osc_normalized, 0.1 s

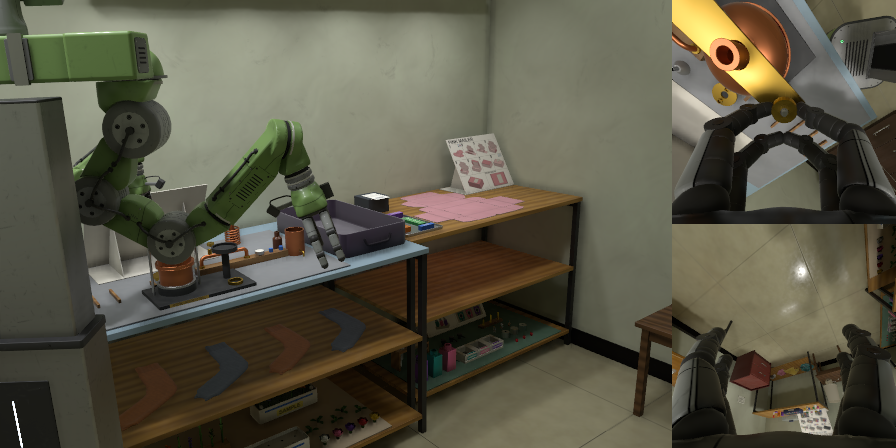R 105 -570 1068, 3 -34 -94, 100 8 0, 126, tips 18 -74 147, 18 74 147, -18 74 147, -18 -74 147. L 556 -12 1016, -1 0 -100, -99 17 1, 20, tips 19 18 145, 18 -18 145, -18 -5 141, -18 5 141. Base. Camera -1118 -595 1454, 96 1 -26, 0 -100 -4

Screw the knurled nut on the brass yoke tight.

[0.000, 0.000, 0.000, 0.000, 0.000, 0.000, -1.00, 0.000, 0.000, 0.000, 0.000, 0.000, 0.000, 0.000, 0.000, 0.000, 0.000, 0.000, 0.000, 0.023, -0.008, -0.001, -0.005, 0.002, -0.332, 0.92, 0.000, 0.006, 0.000, 0.000, -0.011, 0.006, 0.000, -0.012, 0.006, 0.000, 0.012, 0.006, 0.000, 0.000, 0.000]
